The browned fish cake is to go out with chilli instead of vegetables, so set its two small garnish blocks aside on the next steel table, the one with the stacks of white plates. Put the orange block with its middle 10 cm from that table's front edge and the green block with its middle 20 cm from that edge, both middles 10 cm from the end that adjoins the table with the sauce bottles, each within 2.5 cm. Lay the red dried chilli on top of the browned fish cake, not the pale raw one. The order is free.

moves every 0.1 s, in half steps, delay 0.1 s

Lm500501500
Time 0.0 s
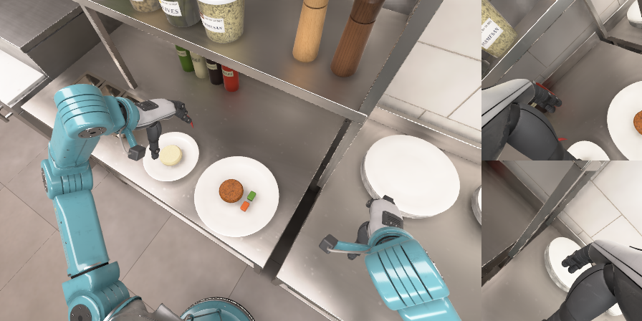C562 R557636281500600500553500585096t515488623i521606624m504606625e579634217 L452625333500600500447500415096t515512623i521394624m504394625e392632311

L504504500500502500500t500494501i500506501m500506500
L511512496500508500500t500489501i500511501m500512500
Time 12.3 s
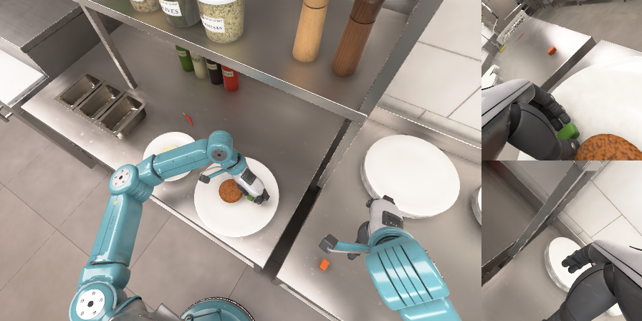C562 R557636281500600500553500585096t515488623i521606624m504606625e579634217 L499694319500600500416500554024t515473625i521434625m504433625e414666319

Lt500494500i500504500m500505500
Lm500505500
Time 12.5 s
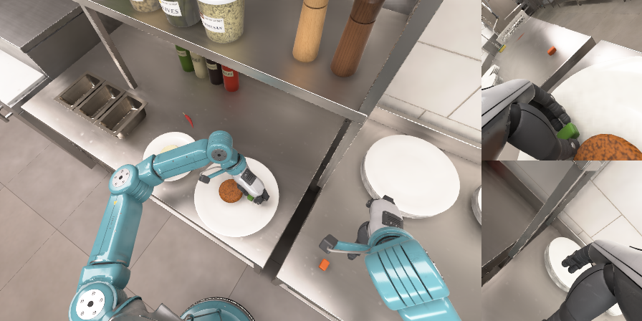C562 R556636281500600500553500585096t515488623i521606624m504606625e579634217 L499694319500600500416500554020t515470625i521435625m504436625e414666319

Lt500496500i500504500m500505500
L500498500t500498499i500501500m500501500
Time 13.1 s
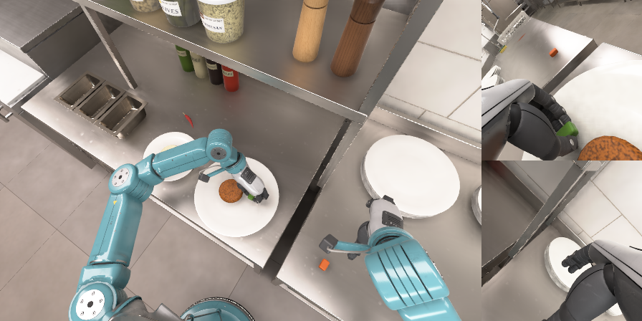C562 R557636281500600500553500585096t515488623i521606624m504606625e579634217 L499690320500600500416500554015t515467624i521437625m504437625e415663319

L500456500
L500470500
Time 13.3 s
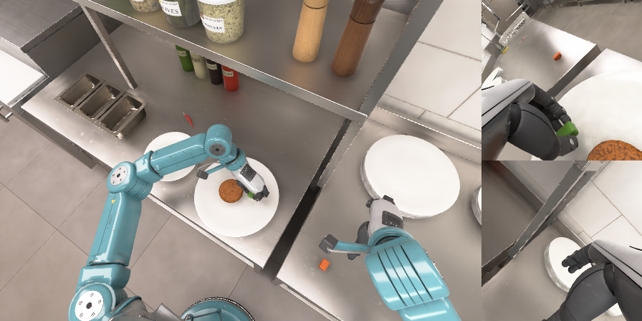C562 R556636281500600500553500585096t515488623i521606624m504606625e579634217 L499685319500600500416500554015t515467624i521437625m504437625e416660319

L500484500
L500494500
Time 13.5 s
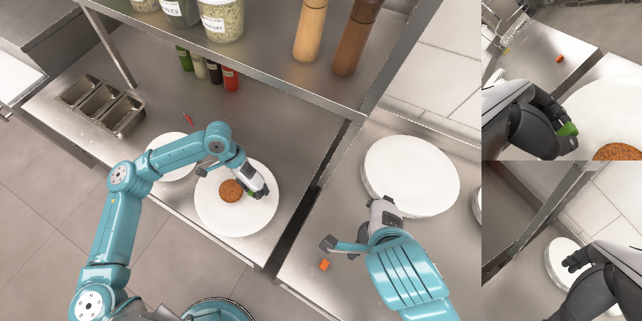C562 R556636281500600500553500585096t515488623i521606624m504606625e579634217 L499683320500600500416500554015t515467624i521437625m504437625e416660319

hold
hold
L512498495500498500500
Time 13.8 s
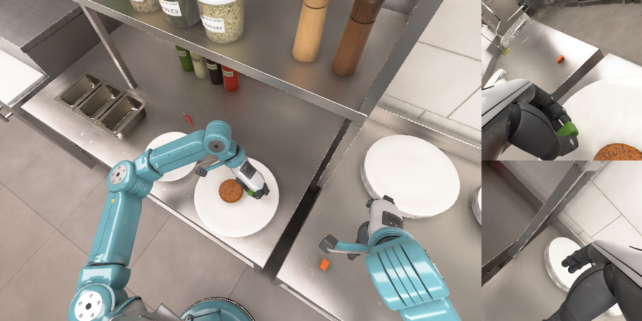C562 R557636281500600500553500585096t515488623i521606624m504606625e579634217 L499683320500600500416500554015t515467624i521437625m504437625e416660319

L526496488
L550492476500496500500
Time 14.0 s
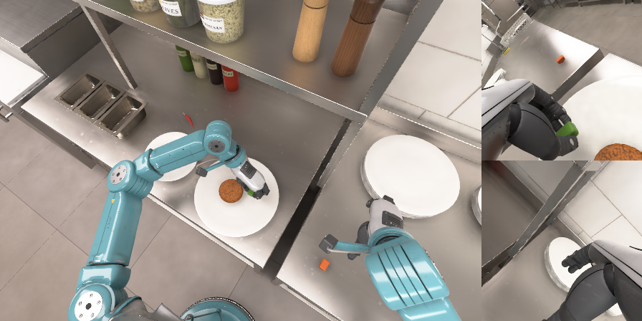C562 R556636281500600500553500585096t515488623i521606624m504606625e579634217 L500682319500600500415500553015t515467624i521437625m504437625e418659319

L570490468500492500500
L587490460500490500500
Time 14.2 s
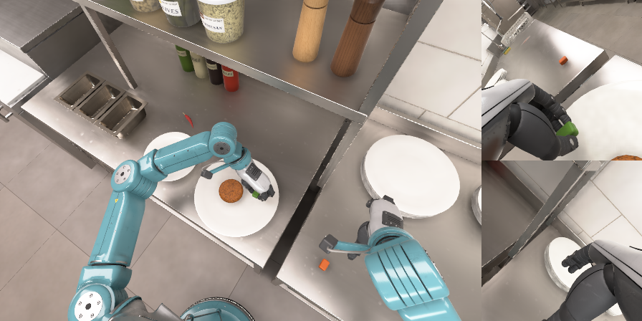C562 R556636281500600500553500585096t515488623i521606624m504606625e579634217 L506682316500600500414500552015t515467624i521437625m504437625e424658319

L597492457500490500500e579480486
L601496454501490498500
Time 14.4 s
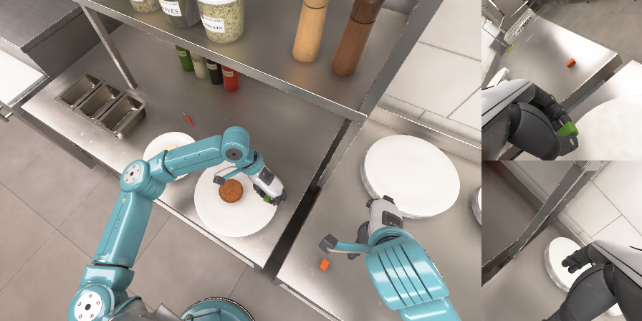C562 R556636281500600500553500585096t515488623i521606624m504606625e579634217 L516681312500600500413500548015t515467624i521437625m504437625e433656317

L599500453501490498500
L599504453501488498500
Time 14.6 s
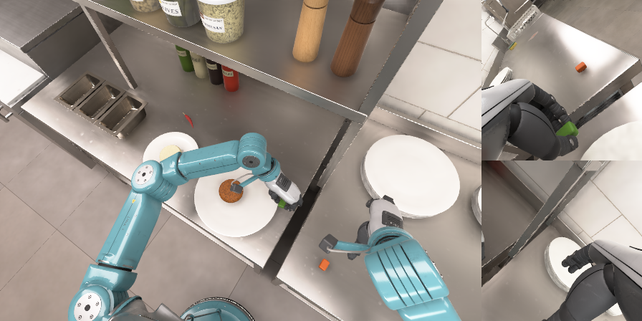C562 R557636281500600500553500585096t515488623i521606624m504606625e579634217 L526680307500600500411500545015t515467624i521437625m504437625e442655314

L599508453501488498500
L599516453501488498500e580488455
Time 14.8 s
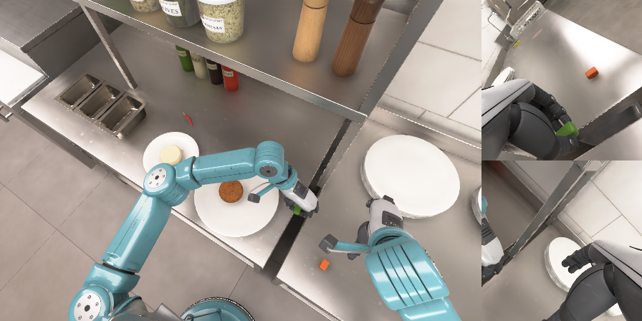C562 R556636281500600500553500585096t515488623i521606624m504606625e579634217 L537681302500600500409500541015t515467624i521437625m504437625e451654310

L596524456501488498500
L590534458501488498500e571494446
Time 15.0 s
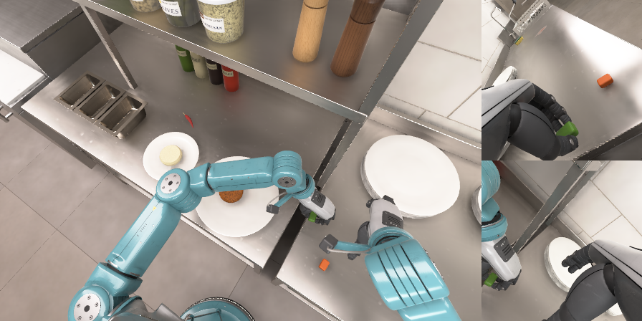C562 R557636281500600500553500585096t515488623i521606624m504606625e579634217 L550683296500600500407500537015t515467624i521437625m504437625e459653305

L580546461501490498500e562494448
L557548475501494498500e541496462
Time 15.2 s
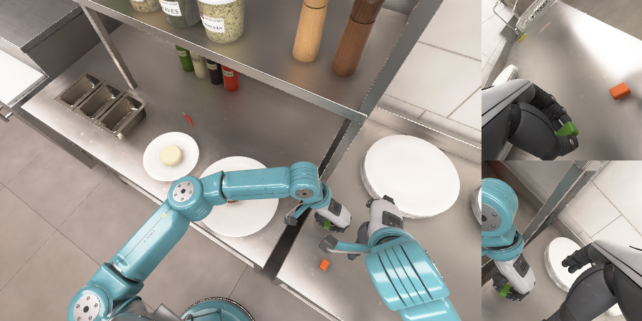C562 R557636281500600500553500585096t515488623i521606624m504606625e579634217 L556687293500600500406500534015t515467624i521437625m504437625e466652299

L533546487
L514536498
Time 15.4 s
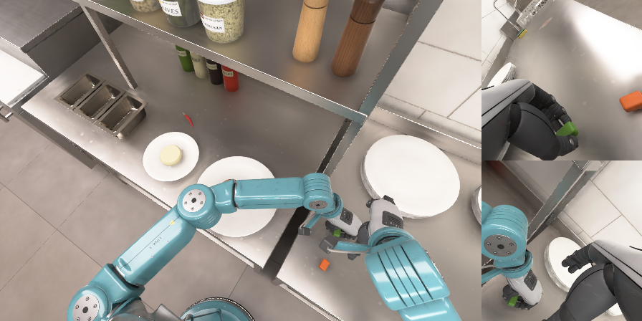C562 R557636281500600500553500585096t515488623i521606624m504606625e579634217 L562692290500600500405500532015t515467624i521437625m504437625e470653296

L504524500t500493498i499504499m500503499
L500512500t500498500i500501500m500501500
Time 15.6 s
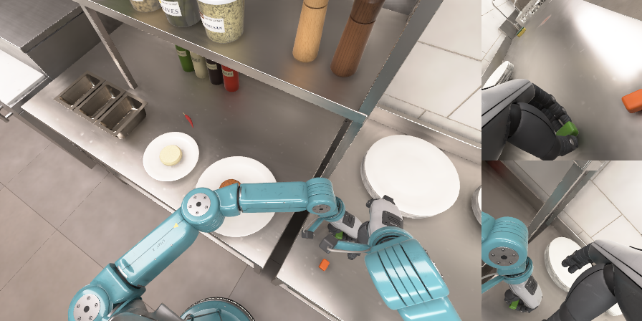C562 R557636281500600500553500585096t515488623i521606624m504606625e579634217 L563695290500600500405500532015t515467624i521437625m504437625e470654296

L500506500t500501500i500499500m500499500
Lt500501500i500499500
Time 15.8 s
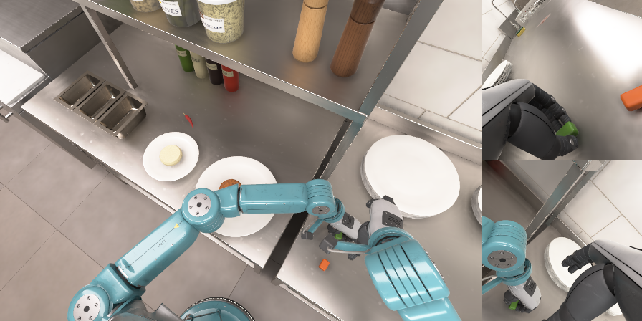C562 R556636281500600500553500585096t515488623i521606624m504606625e579634217 L563696290500600500405500532016t515468624i521436625m504437625e470655296

Lt500502500i500498500m500498500
Lt500502500i500497500m500497500
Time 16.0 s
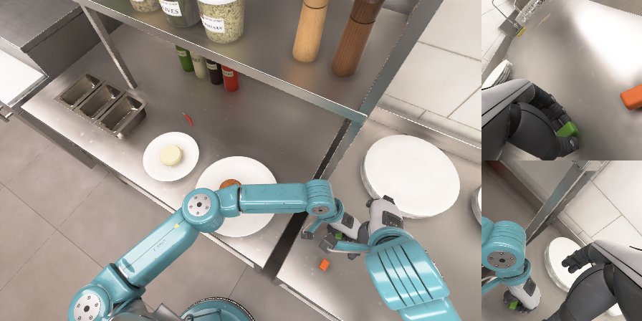C562 R557636281500600500553500585096t515488623i521606624m504606625e579634217 L563696290500600500405500532018t515469624i521436625m504436625e470655296

Lt500507500i500494500m500494500
hold
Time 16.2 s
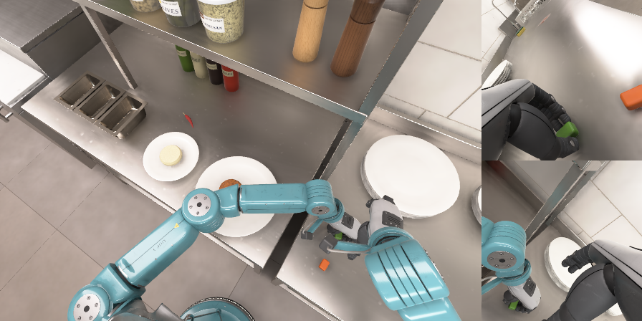C562 R556636281500600500553500585096t515488623i521606624m504606625e579634217 L563696290500600500405500532023t515472625i521433625m504433625e470655296

Li500497500
Lm500498500
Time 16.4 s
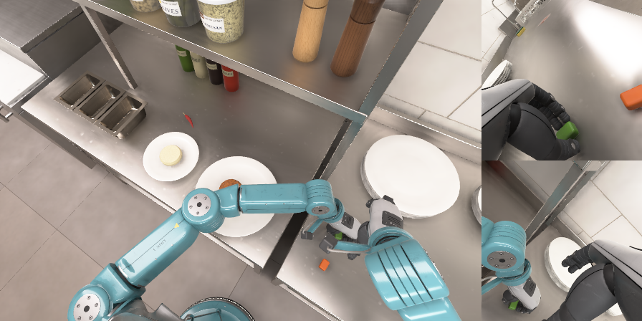C562 R556636281500600500553500585096t515488623i521606624m504606625e579634217 L563696290500600500405500532030t515475625i521430625m504431625e470655296

Lt500501500
hold
hold
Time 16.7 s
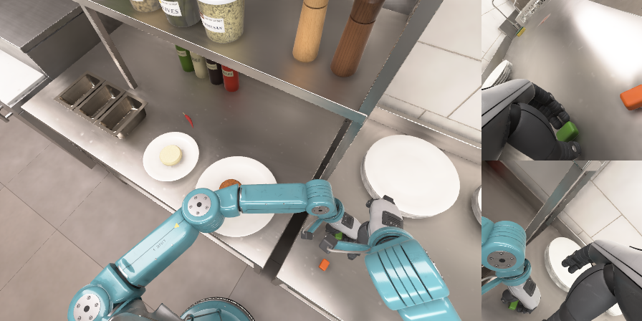C562 R556636281500600500553500585096t515488623i521606624m504606625e579634217 L563696290500600500405500532032t515476624i521430625m504429625e470655296

L500488500
L499472502
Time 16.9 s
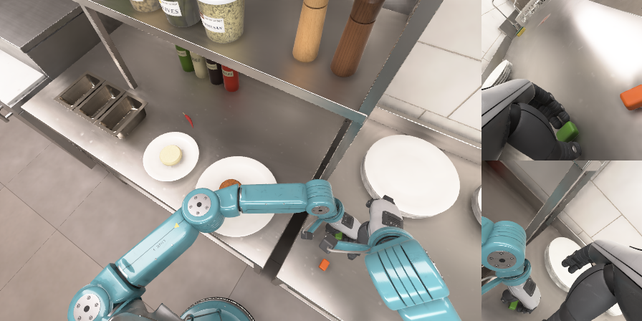C562 R557636281500600500553500585096t515488623i521606624m504606625e579634217 L563695290500600500405500532032t515477624i521430625m504429625e470654296

L493454505
L484442514e487460507
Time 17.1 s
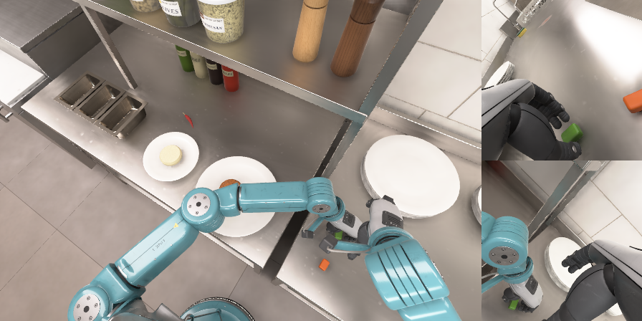C562 R557636281500600500553500585096t515488623i521606624m504606625e579634217 L562691290500600500405500532032t515477624i521430625m504429625e470652296

L470440530e472452520
L458448539
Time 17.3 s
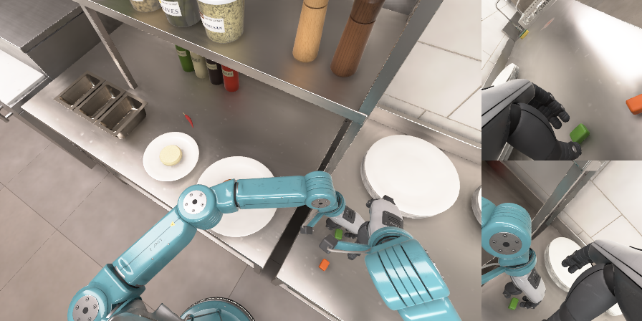C562 R557636281500600500553500585096t515488623i521606624m504606625e579634217 L558683294501600501405500532032t515477624i521430625m504429625e467647298

L463464533
L476476522
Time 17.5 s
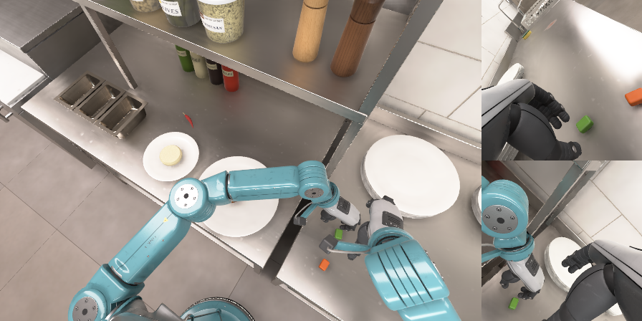C562 R556636281500600500553500585096t515488623i521606624m504606625e579634217 L555680297501600501405500532032t515477624i521430625m504429625e463645301

L489488508
hold
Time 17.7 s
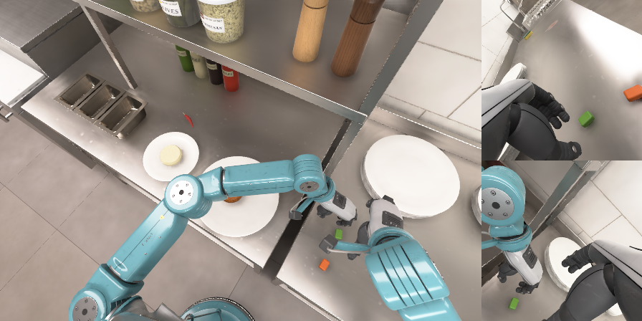C562 R556636281500600500553500585096t515488623i521606624m504606625e579634217 L554679298501600500405500532032t515477624i521430625m504429625e462644302

L499500502
hold
hold
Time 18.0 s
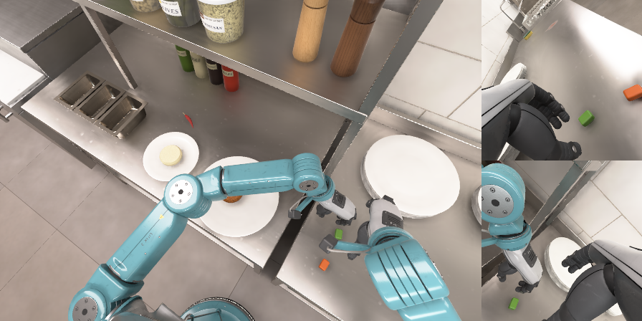C562 R556636281500600500553500585096t515488623i521606624m504606625e579634217 L554679298500600500405500532032t515477624i521430625m504429625e462644302

Lt500502500i500498501m500501500
L500502500t500509501i499489502m500508496
Lt500521502i497478502m501524477
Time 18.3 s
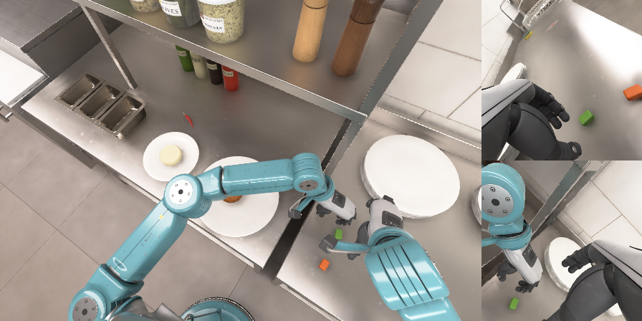C562 R556636281500600500553500585096t515488623i521606624m504606625e579634217 L554679298500600500405500532035t515479625i521427626m504431624e462644302

Lt500528500i495470499m502525462
Lt500527497i495478497m501516460
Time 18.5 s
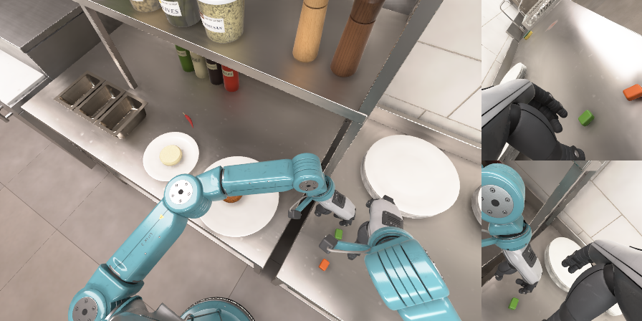C562 R556636281500600500553500585096t515488623i521606624m504606625e579634217 L554679298500600500405500532050t515495627i519409627m505451604e462644302

Li496485496m500506473
Lm501500487
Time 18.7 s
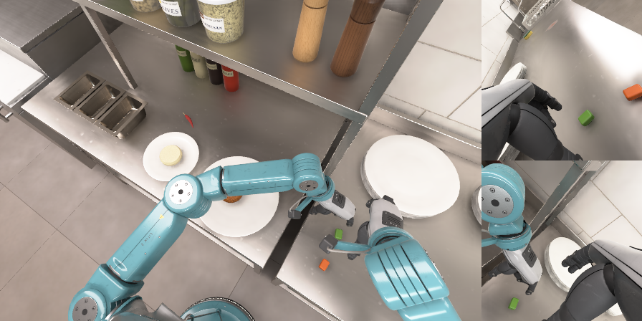C562 R556636281500600500553500585096t515488623i521606624m504606625e579634217 L554679298500600500405500532067t515509624i516397625m506456581e462644302

Lm500501494
Lm501500496
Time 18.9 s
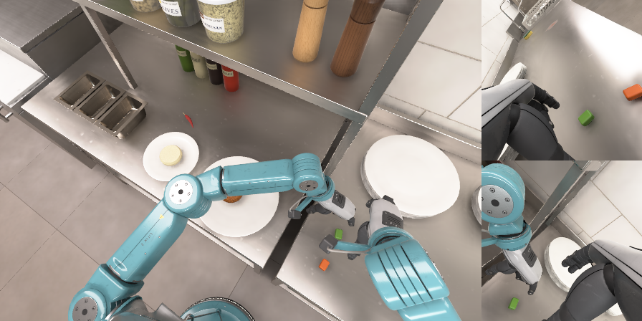C562 R557636281500600500553500585096t515488623i521606624m504606625e579634217 L554679298500600500405500532071t515512623i515394624m506456576e462644302

hold
Lm500500499
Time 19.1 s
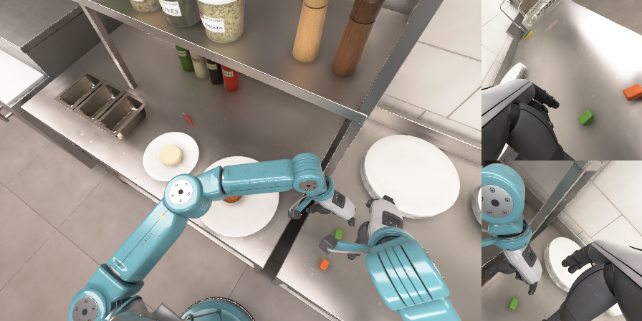C562 R557636281500600500553500585096t515488623i521606624m504606625e579634217 L554679298500600500405500532071t515512623i515394623m506456574e462644302

hold
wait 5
L491500509500498500500t500493502i500508502
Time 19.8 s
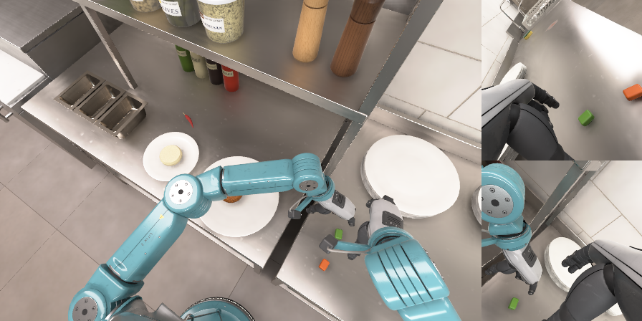C562 R557636281500600500553500585096t515488623i521606624m504606625e579634217 L554679298500600500405500532071t515512623i515394623m506456574e462644302

L479500523500496500500t500487502i500514502
L459500542502494501500t501485500i500517497
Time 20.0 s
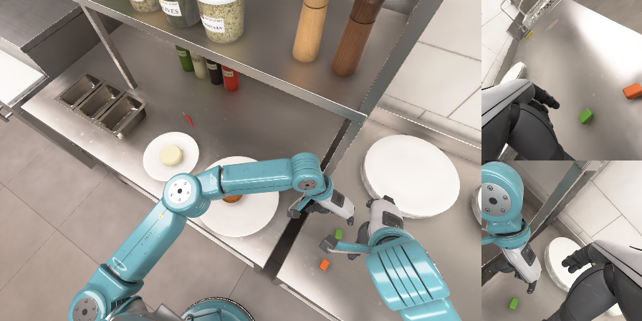C562 R557636281500600500553500585096t515488623i521606624m504606625e579634217 L552679301500600501405500531063t515507624i515401625m506456574e460644303

L443500556503492504500t500488497i500513494
L429500570503488504500t500491492i500511487
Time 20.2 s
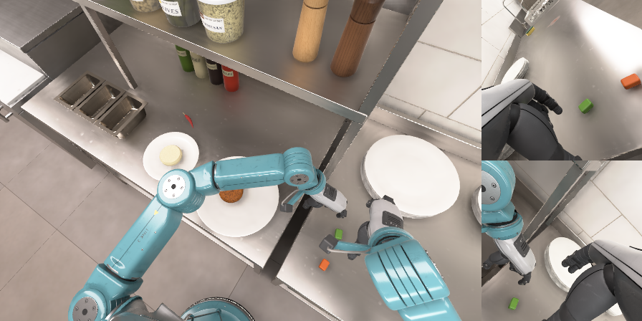C562 R557636281500600500553500585096t515488623i521606624m504606625e579634217 L546679306499600502404499528047t515497624i515413622m506456574e454644307

L424500576504484502500t500489485i501511486
L421500577504484502500t501490485i501510489
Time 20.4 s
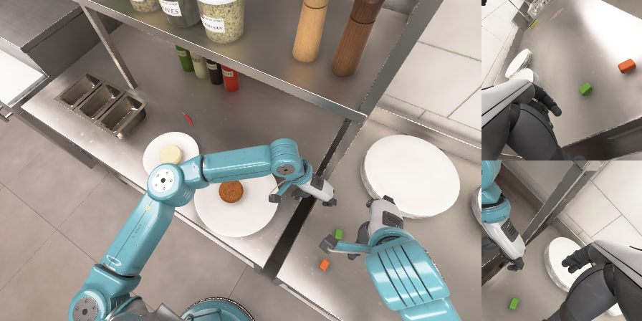C562 R557636281500600500553500585096t515488623i521606624m504606625e579634217 L538679314499600503403498523037t515490617i516420613m506456574e446645311

L421498574504484502500t501489489i501510494e427496526
L421498574504482502500t501488495i501509498
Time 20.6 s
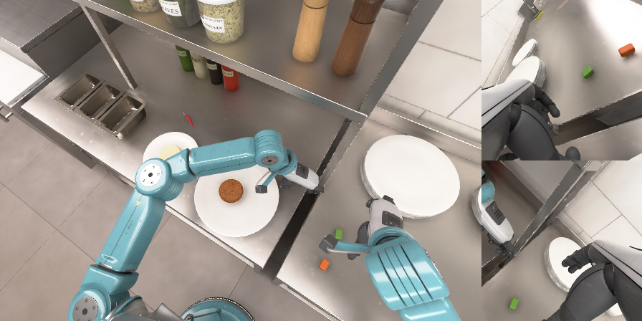C562 R557636281500600500553500585096t515488623i521606624m504606625e579634217 L530679322498600504401497517028t516484608i516426608m506456574e439645314

L420498576504480502500i501505500
L419504578503480504500t500497499i500504500
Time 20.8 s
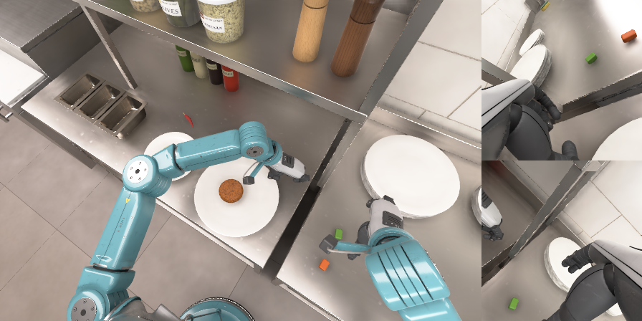C562 R556635281500600500553500585096t515488623i521606624m504606625e579634216 L521679330498600505400497510018t517477607i517431607m506456574e431645316

L420502576504480502500i500502500e434498512
L419500573505480503500t500501500
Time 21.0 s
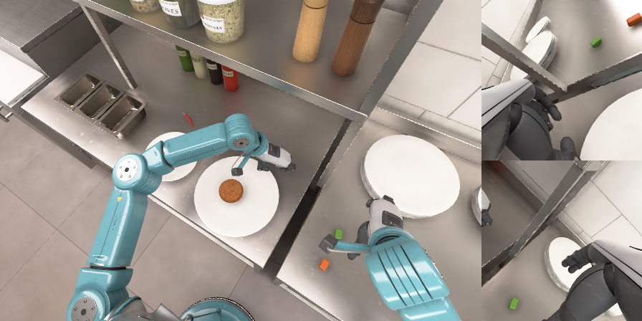C562 R557636281500600500553500585096t515488623i521606624m504606625e579634217 L512679339496600506400496502017t516476606i517432608m506456574e424645318

L420500572505480503500t501498500
L420502572504478500500t501496500
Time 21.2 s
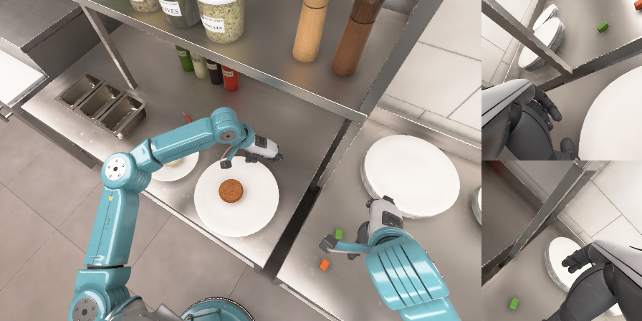C562 R557636281500600500553500585096t515488623i521606624m504606625e579634217 L504679346495600508400496495017t517476606i517432608m506456574e417645318

L419504573504478500500t500499500i500502500
L417504573504478500500t500497499i501505498m500500498e450500497
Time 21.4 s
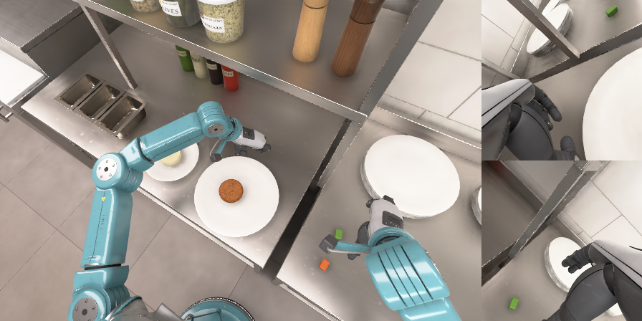C562 R556636281500600500553500585096t515488623i521606624m504606625e579634217 L495679354495599509401496486014t517474606i517433608m506456574e411647318

L417504573504480502500t500501500i500501500m501500500
L417502573504480500500t500497499i500503499m500500499
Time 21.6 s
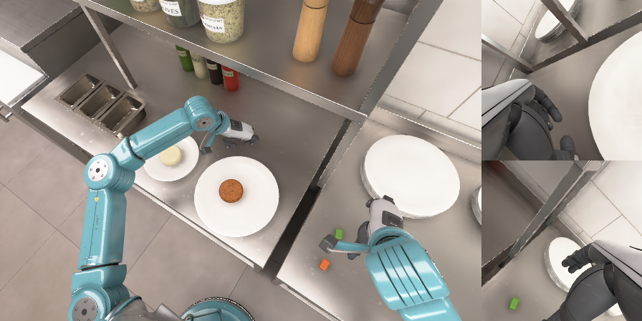C562 R556635281500600500553500585096t515488623i521606624m504606625e579634217 L486680362494599510402496479012t517473606i518435607m506456573e406646318

L418506571504480500500t500500501i499498501m500500501
L417506573504480500500i500498501
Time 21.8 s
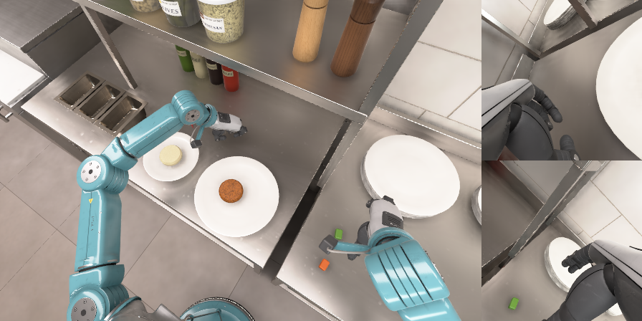C562 R557636281500600500553500585096t515488623i521606624m504606625e579634217 L477680369493599511404497472011t517473606i518435607m506456573e402648317

L415504572506480501500m500500501e473498496
L416504570506480501500i500499500
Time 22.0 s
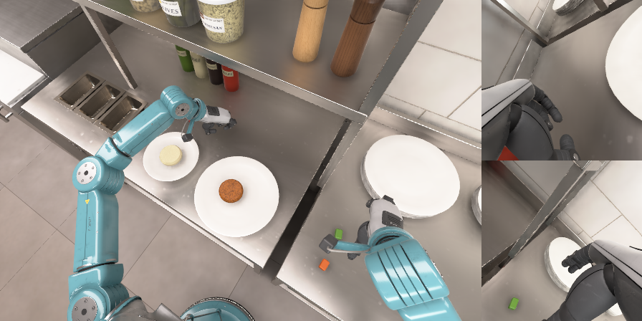C562 R557636281500600500553500585096t515488623i521606624m504606625e579634217 L468681377492599512406497465013t517473607i517433608m506456574e399648317

L417504568504482500500
L415506567504484500500
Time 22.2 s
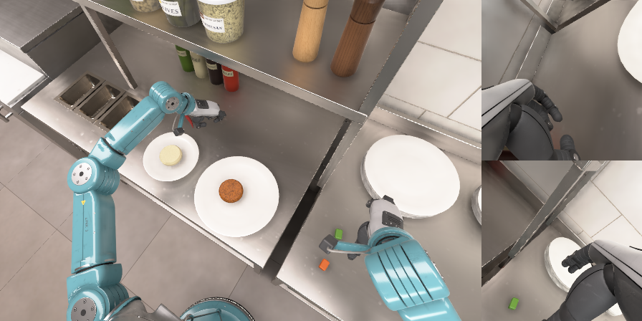C562 R556636281500600500553500585096t515488623i521606624m504606625e579634217 L460681384492599513409498459013t517473607i517433608m506456574e397648316

L415506567504484500500
L419506565504486500500
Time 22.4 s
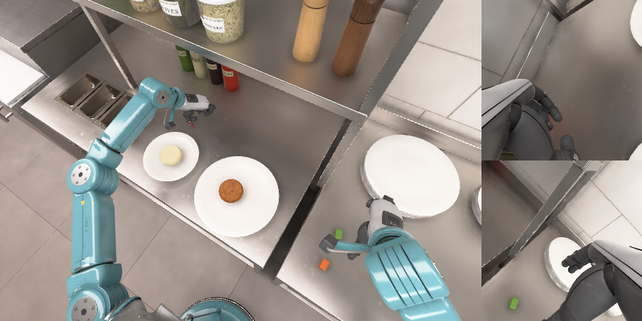C562 R557636281500600500553500585096t515488623i521606624m504606625e579634217 L450682391491599514412499453013t517473607i517433608m506456574e397649316

L429506558503488499500
L447504543503490499500
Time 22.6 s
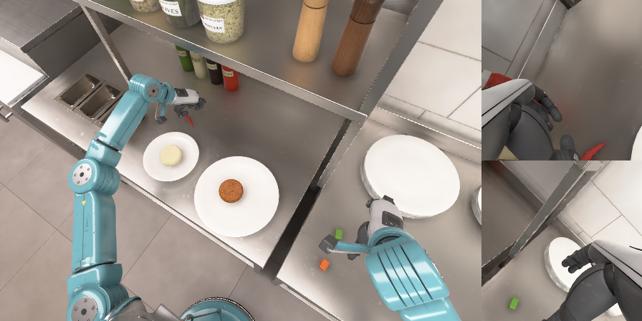C562 R556636281500600500553500585096t515488623i521606624m504606625e579634217 L443682398491599514414500450013t517473607i517433608m506456574e399649317

L467502526
L485500513
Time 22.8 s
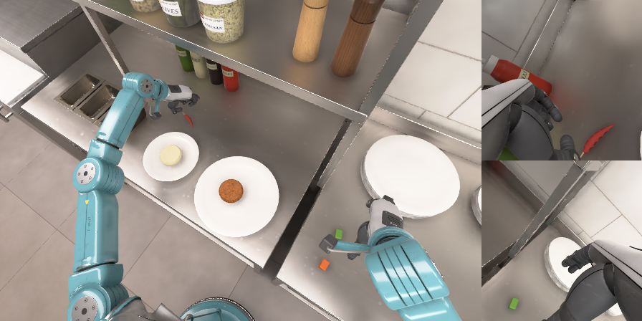C562 R556636281500600500553500585096t515488623i521606624m504606625e579634217 L439683401491599515415500448013t517473607i517433608m506456574e401649317

hold
hold
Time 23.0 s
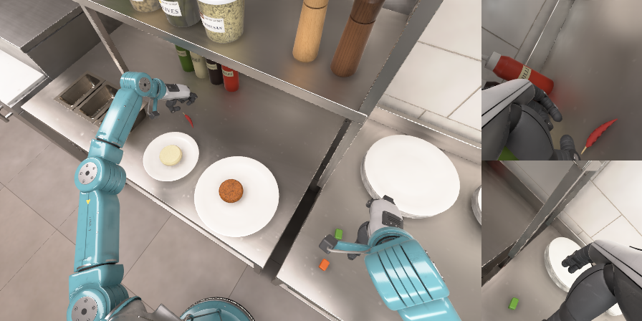C562 R557636281500600500553500585096t515488623i521606624m504606625e579634217 L438683401491599515415500448013t517473607i517433608m506456574e402649317

hold
hold
L502514501
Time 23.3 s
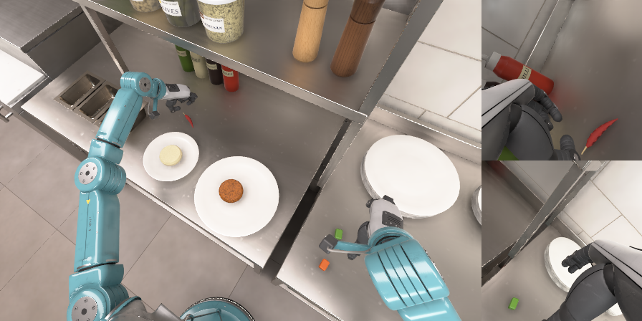C562 R557636281500600500553500585096t515488623i521606624m504606625e579634217 L438683401491598515415500448013t517473607i517433608m506456574e401649317

L502530501502502501500
L502554501
